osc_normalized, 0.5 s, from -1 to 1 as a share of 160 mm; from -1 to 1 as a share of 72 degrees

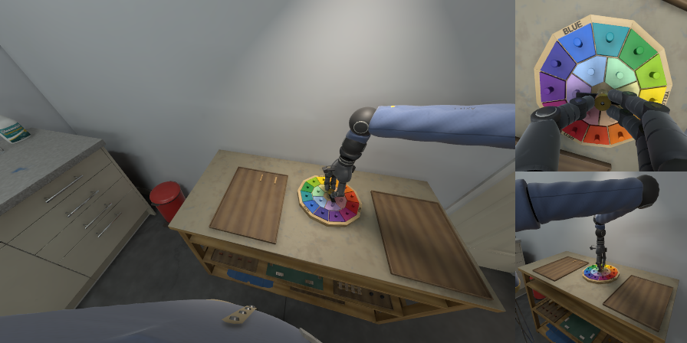R 737 -123 77, -1 0 -100, 93 38 -1, 20, tips 0 -22 177, 15 20 177, -15 20 178. Base. Camera 134 23 712, 66 25 -70, 35 -94 0

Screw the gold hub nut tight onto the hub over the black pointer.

[0.000, 0.000, 0.002, 0.001, 0.001, -0.015, 0.70, 0.000, -0.047, 0.013, 0.000, 0.034, 0.007, 0.000, 0.026, 0.003, 0.000, 0.000, 0.000]
